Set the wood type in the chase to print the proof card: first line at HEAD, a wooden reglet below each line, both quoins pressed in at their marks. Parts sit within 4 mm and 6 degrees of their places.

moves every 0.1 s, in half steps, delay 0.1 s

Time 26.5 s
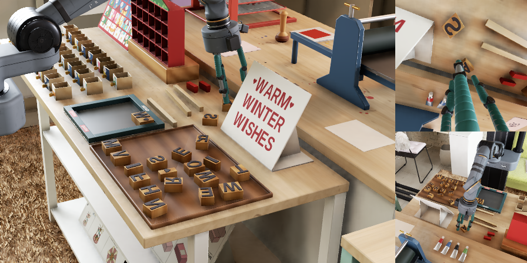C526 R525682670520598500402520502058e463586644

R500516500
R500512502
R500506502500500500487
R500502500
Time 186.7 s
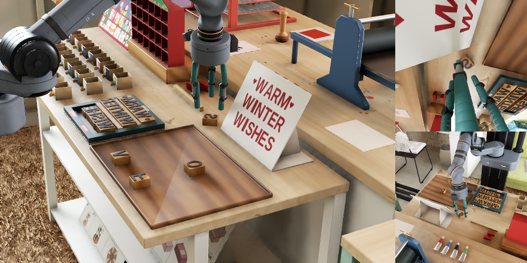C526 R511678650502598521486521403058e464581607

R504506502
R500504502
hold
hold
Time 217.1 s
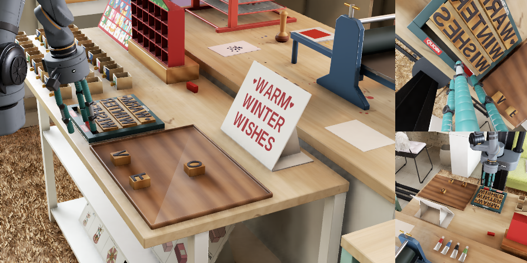C526 R428684625515599507587483546051e410558594

hold
hold
R500504500
R500500500
R500498500
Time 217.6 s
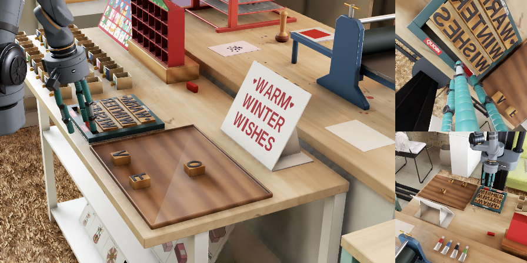C526 R428684625515599507587484546051e410558594

hold
hold
R500498500500500500514
R500498500500500500507
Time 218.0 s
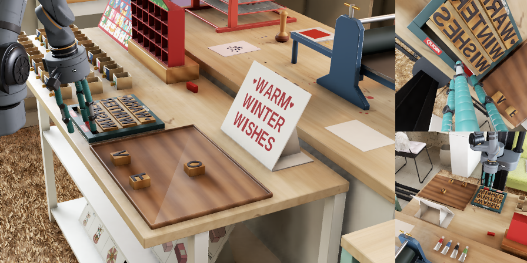C526 R428684625514599506587485546051e411558594

hold
hold
hold
hold
R504498502500500500504
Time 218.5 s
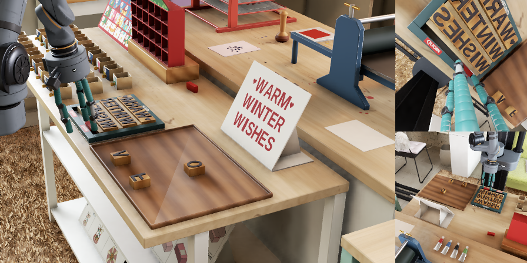C526 R428684625514599506587485546058e410558594

R513488513500498500500
R524474526
R540470546498498502500
R557476563498498504500
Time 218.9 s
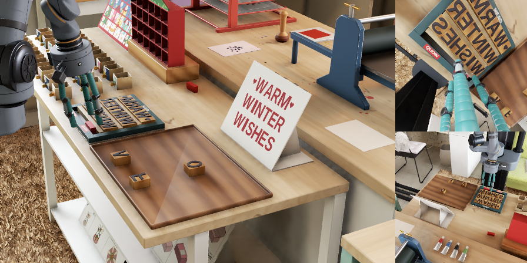C526 R435678632513599506587486548062e415556596

R571484581498496504500
R580494592498496504500
R586498598498496504500
R589500600498496502500
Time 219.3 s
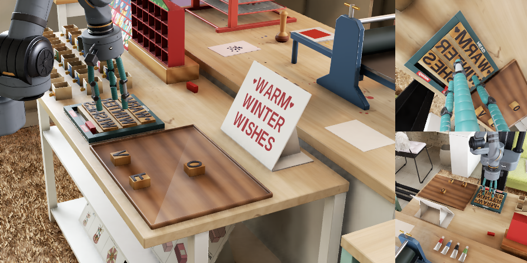C526 R450677650508600504586491550062e428560610

R589500600498494502500e557548575
R588500598498494502500
R590500598500496502500
R591500601500496502500
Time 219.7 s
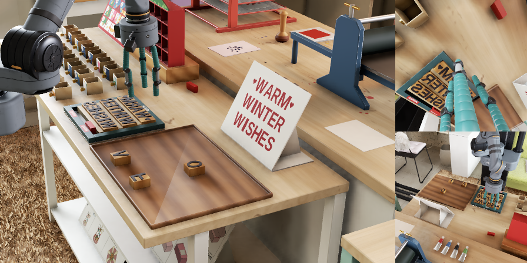C526 R471677675503600502584496554062e441571628

R588502598498496502500
R584502594498496500500
R575502581500496500500
R562500566500496500500
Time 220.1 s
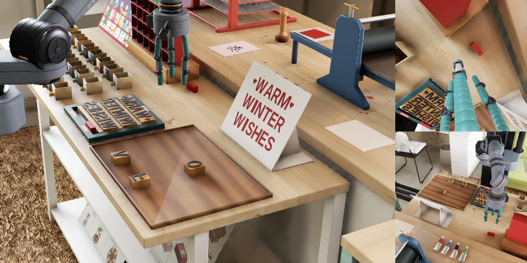C526 R488677694499600500583501556062e453586647

R546506546
R528514529
R517514516
R510510505500500498500
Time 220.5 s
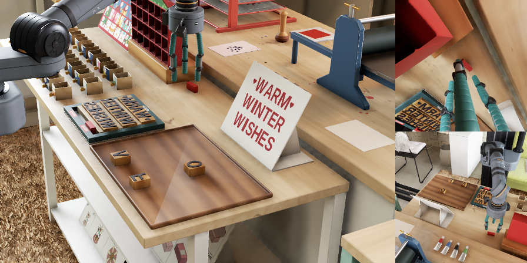C526 R493679700499600500582500557062e456595656

R504506500
R502504500
hold
hold
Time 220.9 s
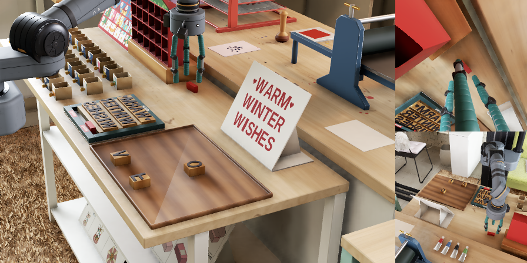C526 R493680700500600500582500557062e456596656

hold
R500502498
R500506498500498500500
R500512498
R500516500
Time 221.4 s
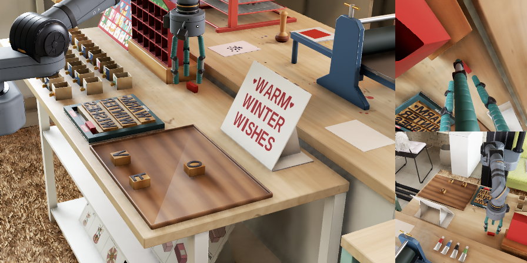C526 R494681700500600500582500558062e456596656

R500518500
R500516500
R500512500
R500506500500500500487
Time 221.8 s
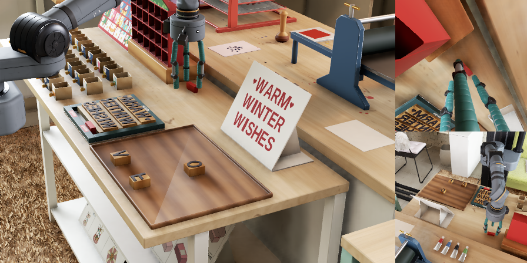C526 R493685700500600500582500558062e456598656

R500502500
hold
hold
R500500500500500500490
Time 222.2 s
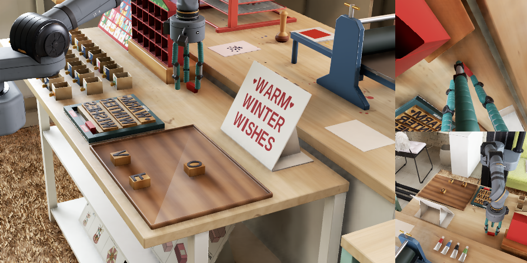C526 R493685700500600500582500558052e456598656

R500492500
R498482500
R494468497
R487460493
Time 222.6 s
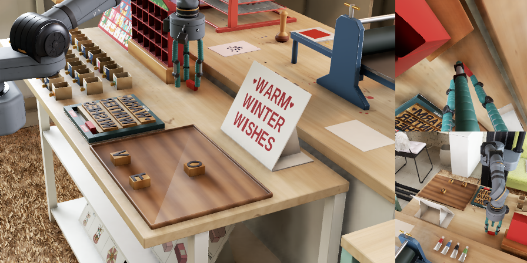C526 R493681700500600500582500558051e456595655

R472456479500502500500
R451460465e474442455
R428472449500504500500
R409488438498506502500
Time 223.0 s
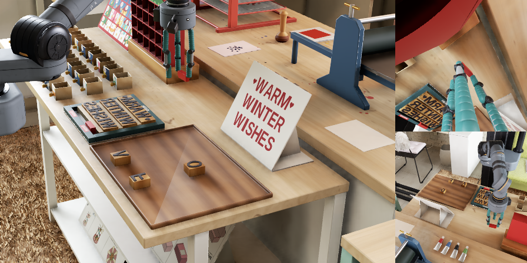C526 R480673691502600501583498556051e449582646

R396496430498506504500
R390500428498504504500
R388500424498504504500
R388500424498506504500
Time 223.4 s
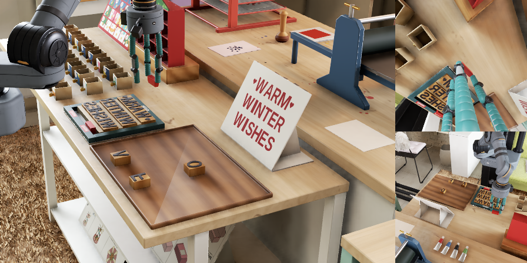C526 R460673677501600500585499553051e437569631

R388500424498506502500
R388500426498506502500
R388500426498506504500
R394502428498506504500
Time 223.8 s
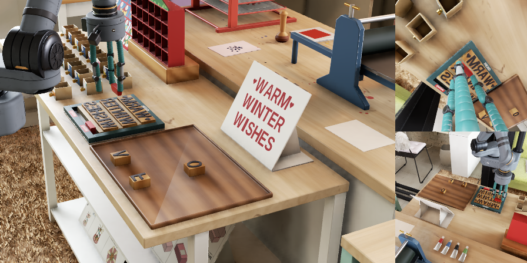C526 R435672660502600500587498549051e423559617

R409502438498504504500
R426504451498504504500e467488467
R449510467e478500482
R470516481
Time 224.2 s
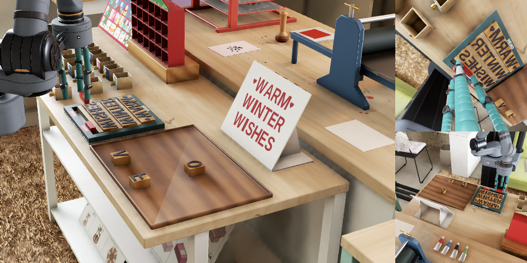C526 R419673649501600500588499547051e415556609

R485516493
R496512500
R500506500
hold
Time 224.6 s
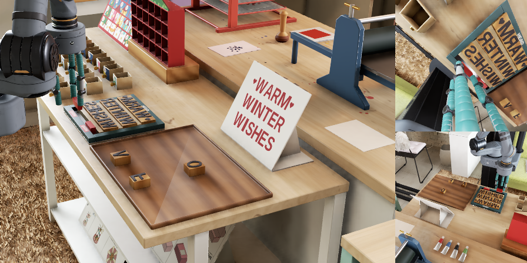C526 R417676647500600499588500547051e415557610

hold
hold
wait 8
R500502500498500502500
R502504498498500504500
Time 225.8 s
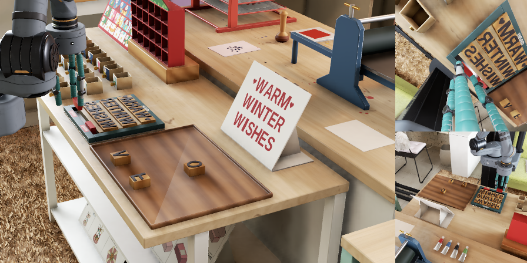C526 R417676647499600499588501547051e415557610

R502506498
R502508500
R500510500
R500512500
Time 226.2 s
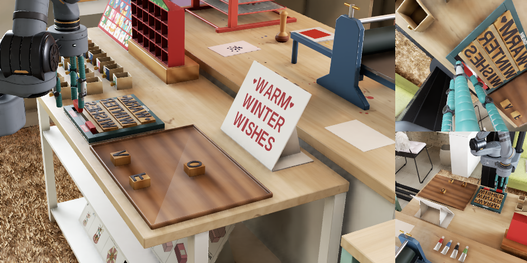C526 R418678647498600498588502547051e416558612

R500512500
R500510500
R500510500
R500512500
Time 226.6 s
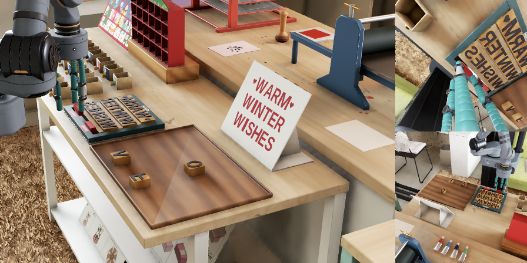C526 R418681647498600498588502547051e416559613

R500512500
R500510500
R500508500
R500508500
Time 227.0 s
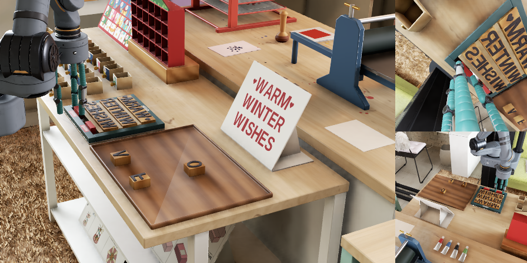C526 R418683647498600498588502547051e416560615

R500508500
R500508498
R500510498
hold
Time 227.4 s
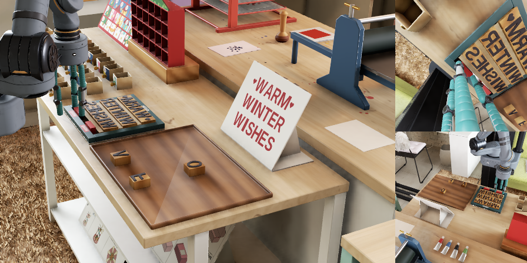C526 R418683647499600499588501547051e416561615

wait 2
R500504500
R500500500
R500498500
hold
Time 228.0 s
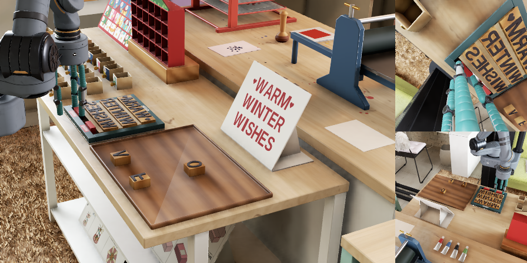C526 R418683647498600499588502547051e416561615

R500498500498500500500
hold
hold
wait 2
R500498500498500500515
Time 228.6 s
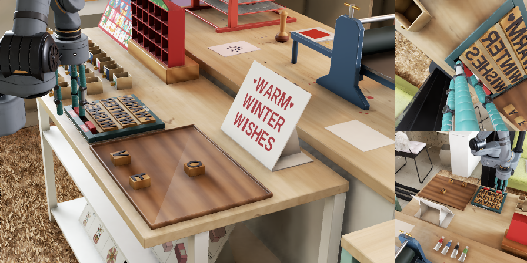C526 R418683647498600498588503547051e416561615

R500498500498500500507
R500500500
hold
hold
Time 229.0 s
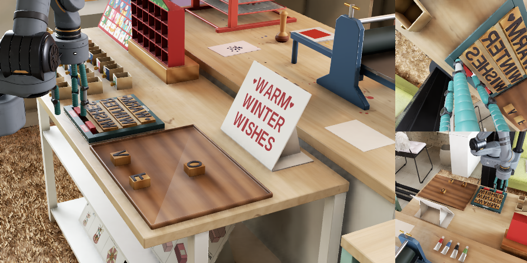C526 R418683647498600498588503547066e416561616

hold
hold
hold
hold
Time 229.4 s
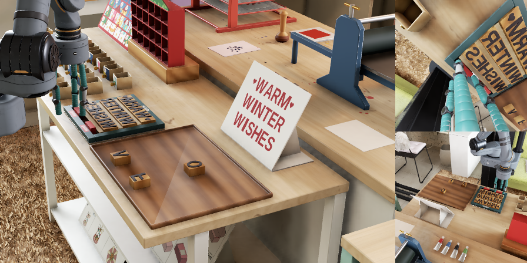C526 R418683647498600498588503547058e416561616

R500494500
R498486502
R491468511
R481452528
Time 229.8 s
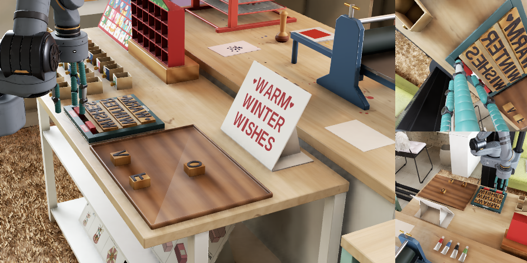C526 R417679648498600498588503546058e415559614

R465444551
R450440570
R443438581
R442438583
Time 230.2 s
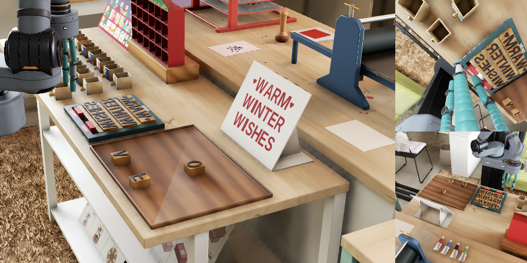C526 R407666662498600498589503546058e412556617

R445440579
R449444572
R463458549
R477472528
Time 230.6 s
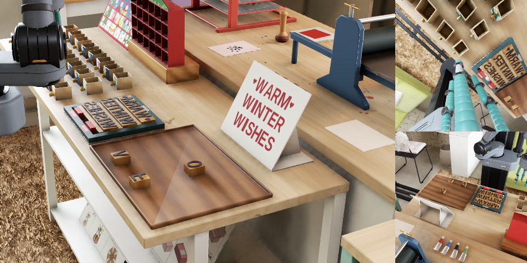C526 R397654677498600497589503546058e408556626

R491488513
R498500504
hold
hold
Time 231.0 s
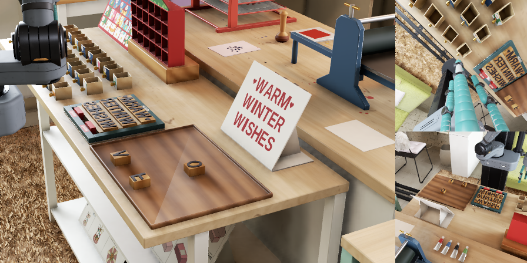C526 R396653678498600498589503546058e408556627

hold
hold
hold
hold
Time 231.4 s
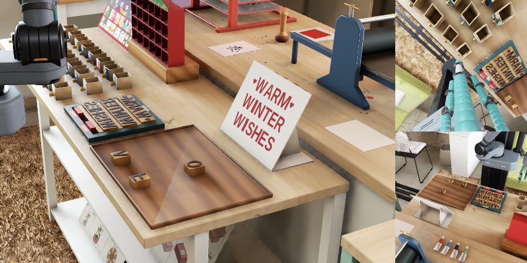C526 R396653678498600498589503546058e408556627

hold
hold
hold
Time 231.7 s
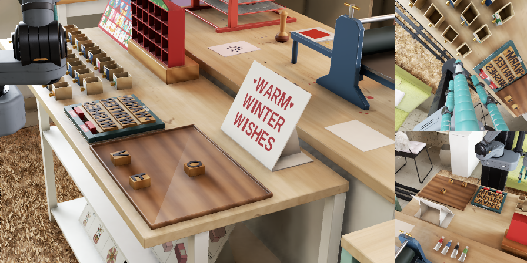C526 R396653678498600498589503546058e408556627

hold
hold
hold
hold
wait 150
done
